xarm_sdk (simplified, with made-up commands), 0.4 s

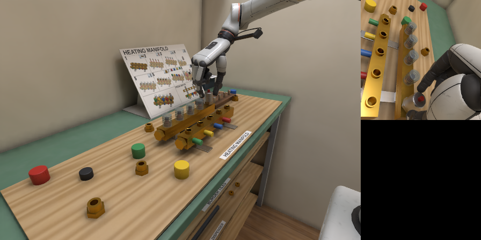R 628 -106 112, 2 -1 -100, 34 94 -1, 23, tips 21 36 177, 22 98 178, 9 62 105, -14 57 93, -30 55 85. Base. Camera 209 499 321, 63 -66 -41, -73 -68 -2
arm.set_servo_cartesian([627.7, -106.2, 112.3, -179.6, 1.1, 160.4])
arm.set_gripper_position(140)
arm.move_thumb(20.8, 35.8, 177.0)
arm.move_index(21.8, 97.5, 177.5)
arm.move_middle(8.9, 61.8, 105.3)
arm.move_ring(-13.7, 57.2, 93.5)
arm.move_little(-30.0, 55.1, 84.8)
base.move(0.0, 0.0, 0.0)

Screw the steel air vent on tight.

arm.set_servo_cartesian([627.8, -105.9, 110.8, -179.9, -0.1, 186.8])
arm.set_gripper_position(95)
arm.move_thumb(21.3, 44.8, 177.0)
arm.move_index(21.3, 92.5, 178.5)
arm.move_middle(8.8, 62.0, 105.3)
arm.move_ring(-13.8, 57.3, 92.7)
arm.move_little(-29.7, 55.0, 84.8)
